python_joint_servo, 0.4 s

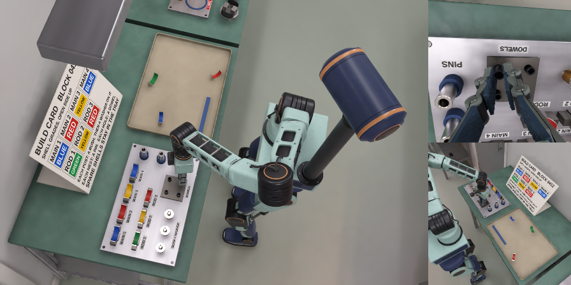R joints -88 63 -75 129 -99 -68 125, 339 208 65, -5 12 -99, -32 94 13, 13. Torso joints 431. Base. Camera 256 789 1641, 0 -43 -90, -97 -21 10
arm.servo_j([-1.530, 1.101, -1.301, 2.255, -1.720, -1.190, 2.174])
arm.gripper.move(0.013)
torso.move(0.431)
base.move(0.000, 0.000, 0.000)

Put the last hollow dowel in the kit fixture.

arm.servo_j([-1.518, 1.110, -1.280, 2.256, -1.701, -1.181, 2.160])
arm.gripper.move(0.000)
